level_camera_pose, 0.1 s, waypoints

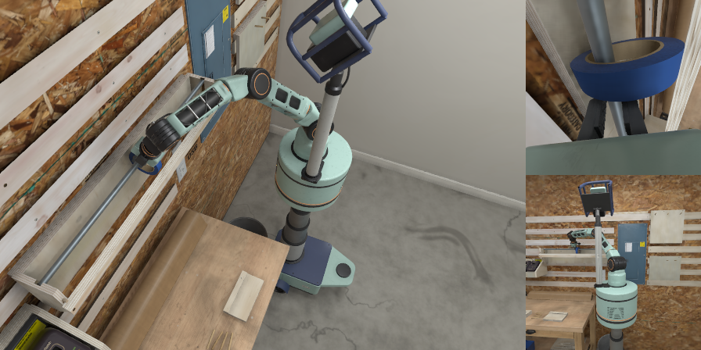R -372 971 782, -54 82 18, 77 57 -29, 17. Camera 1642, 4 79 61, 100 -5 0
R407743446446582518577557471017

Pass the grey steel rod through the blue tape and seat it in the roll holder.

R407749446446582518577557471000
